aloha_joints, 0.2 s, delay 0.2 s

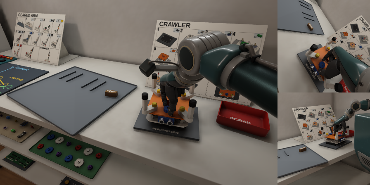R joints 101 45 -91 109 92 -58 12, 517 -21 82, 0 -1 -100, 58 81 -1, 17, tips 15 24 124, 15 69 126, 7 44 68, -10 42 59, -22 40 54. Torso joints 555. Camera 171 -230 377, 62 59 -53, 68 -73 -1
[1.769, 0.779, -1.595, 1.903, 1.607, -1.007, 0.210, 0.18, 0.015, 0.024, 0.124, 0.015, 0.069, 0.126, 0.007, 0.044, 0.068, -0.010, 0.042, 0.059, -0.022, 0.040, 0.054, 0.555]

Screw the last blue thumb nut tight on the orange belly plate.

[1.538, 0.674, -1.316, 1.632, 1.949, -1.296, -0.674, 0.19, 0.015, 0.024, 0.124, 0.016, 0.069, 0.126, 0.007, 0.044, 0.073, -0.010, 0.041, 0.064, -0.021, 0.040, 0.057, 0.556]
